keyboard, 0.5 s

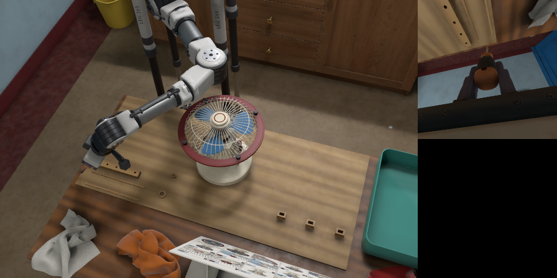R -448 1126 710, -50 84 19, -36 -1 -93, 31. Base. Camera 1297, -7 83 56, 100 8 0

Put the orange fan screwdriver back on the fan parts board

> d30 f40 s12 k2 l7 x31
